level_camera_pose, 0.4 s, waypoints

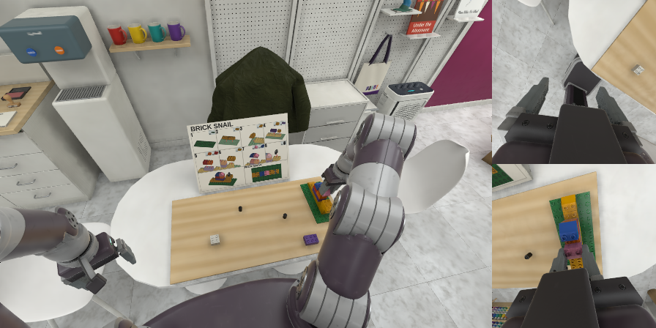R 316 715 500, -13 99 6, 97 12 19, 31. L -337 581 168, 0 100 0, 83 0 56, 94. Base. Camera 819, 0 75 67, 100 0 0
R579679375487599506597512519031 L416645292500600500583500556094 B500500500

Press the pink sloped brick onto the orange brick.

R579680375487599506597512519022
